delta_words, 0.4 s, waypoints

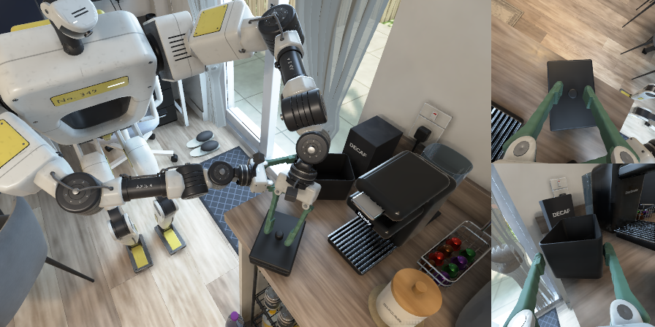R 173 696 611, 97 17 16, 15 3 -99, 124. L 92 690 408, -26 88 -39, -82 1 57, 44. Camera 748, 1 73 69, 100 -1 0

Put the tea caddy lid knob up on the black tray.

R left 8 up 1 near 2 tipaway 0 L up 9 open 1
